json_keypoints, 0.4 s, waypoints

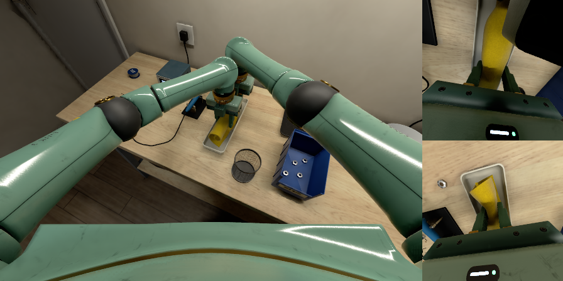R 603 -101 60, -2 -6 -100, -43 -90 6, 22. L 500 -52 61, -4 -9 -100, -42 -90 10, 41. Base. Head 0 58. Camera 114 0 547, 53 0 -85, 0 -100 0
{"right": {"points": [605.6, -94.2, 179.3, 611.8, -82.4, 58.2, 594.0, -120.0, 60.8]}, "left": {"points": [504.8, -41.1, 180.0, 487.4, -79.3, 63.5, 512.7, -24.3, 57.6]}, "base": [0.0, 0.0, 0.000], "head": [-0.001, 1.012]}

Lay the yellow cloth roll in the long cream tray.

{"right": {"points": [606.2, -93.3, 179.4, 612.2, -82.0, 58.6, 595.8, -116.7, 60.6]}, "left": {"points": [504.4, -40.8, 180.4, 488.5, -76.5, 63.4, 512.3, -24.6, 58.3]}, "base": [0.0, 0.0, 0.001], "head": [0.002, 1.012]}
